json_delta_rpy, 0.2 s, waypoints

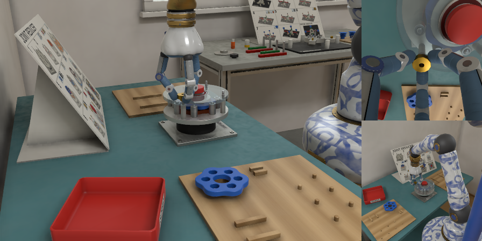R 490 -100 111, 1 0 -100, -85 52 0, 20, tips 0 -18 146, 15 9 146, -15 10 146. Base. Camera 758 666 361, -30 -88 -36, -94 33 -3

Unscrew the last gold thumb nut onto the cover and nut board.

{"arm": {"position": {"x": 0.0, "y": 0.1, "z": 0.8}, "rotation": {"roll": 0.0, "pitch": 0.0, "yaw": 6.0}, "grip": 0.04, "thumb": {"thumb_x": 0.0, "thumb_y": 10.1, "thumb_z": -5.0}, "index": {"index_x": -14.3, "index_y": -10.5, "index_z": -8.2}, "middle": {"middle_x": 14.6, "middle_y": -7.0, "middle_z": -7.3}}}
